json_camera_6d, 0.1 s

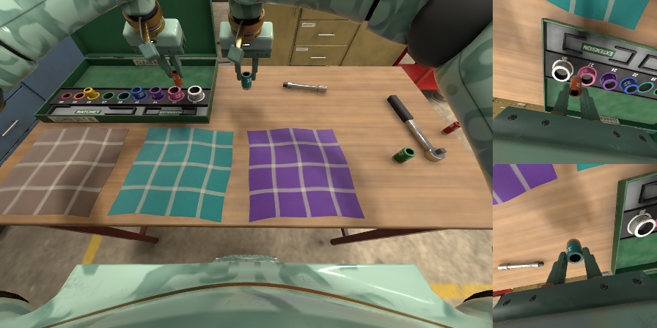R 0 -249 456, 0 26 97, -100 -1 0, 30. L -199 -256 457, 0 25 97, -100 -1 1, 20. Base. Head 0 60. Camera 382, 0 -50 -87
{"right": {"position": [0.000, -0.249, 0.456], "rotation": [-0.008, 0.967, -0.255, -1.000, -0.007, 0.004], "gripper": 0.030}, "left": {"position": [-0.199, -0.256, 0.457], "rotation": [-0.014, 0.968, -0.252, -1.000, -0.013, 0.007], "gripper": 0.020}, "base": [0.000, 0.000, 0.000], "head": [-0.001, 1.051]}

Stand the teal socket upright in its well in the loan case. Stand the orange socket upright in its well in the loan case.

{"right": {"position": [-0.001, -0.249, 0.456], "rotation": [-0.007, 0.967, -0.255, -1.000, -0.006, 0.004], "gripper": 0.000}, "left": {"position": [-0.200, -0.256, 0.457], "rotation": [-0.014, 0.968, -0.252, -1.000, -0.012, 0.008], "gripper": 0.000}, "base": [0.002, 0.059, 0.001], "head": [-0.001, 1.051]}
